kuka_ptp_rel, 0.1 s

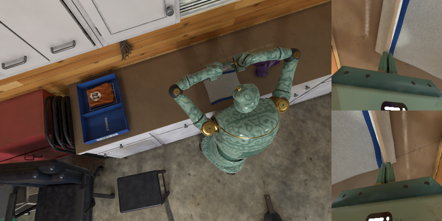R joints 138 34 -90 117 132 -110 29, 519 -109 78, 38 1 -92, 92 -1 38, 2. L joints 139 30 -92 115 131 -108 29, 519 88 74, 38 0 -92, -92 1 -38, 2. Torso joints 133. Base. Camera -65 461 1246, 33 1 -94, -28 -95 -11

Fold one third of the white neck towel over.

R: PTP_REL {A1 0.21, A2 0.30, A3 -0.31, A4 2.89, A5 -1.72, A6 0.56, A7 2.25}
R: GRIP(0.0)
L: PTP_REL {A1 0.22, A2 0.29, A3 -0.30, A4 2.91, A5 -1.80, A6 0.64, A7 2.28}
L: GRIP(0.0)
